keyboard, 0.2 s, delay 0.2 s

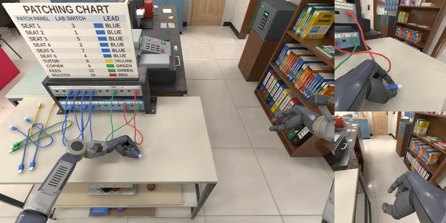R 370 436 346, -45 85 28, 53 0 85, 15, tips 15 25 124, 15 68 125, 6 43 74, -10 40 66, -22 39 59. L -138 643 349, 68 70 -20, -37 10 -92, 2, tips 14 -33 125, 17 -55 126, 7 -45 63, -10 -42 56, -22 -42 51. Base. Head 0 47. Camera 1494, 0 73 68, 100 0 0

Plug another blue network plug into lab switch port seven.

L> a38 f1 s9 k2 e2 j1 x2 thumb 0 -1 0 index 0 2 -1
